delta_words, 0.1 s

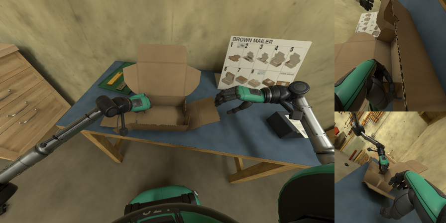R 254 360 319, -52 85 10, -84 -53 14, 63, tips 15 8 124, 21 86 125, 4 86 125, -13 86 121, -28 88 109. L -107 445 381, -6 84 54, -94 14 -31, 0, tips 19 -33 109, 20 -47 108, 6 -47 61, -10 -43 56, -22 -42 50. Base. Head -9 43. Camera 1276, 2 77 63, 100 -2 0

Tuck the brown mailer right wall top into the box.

R right 35 down 35 near 2 tipnear 1 ccw 4 tipright 1 close 1t500499500i500500500m500500500r500500500l500500500 L right 1 down 15 tipnear 1 tipright 1t502472481i504518483m500502502r500501500l501500500 B500500500
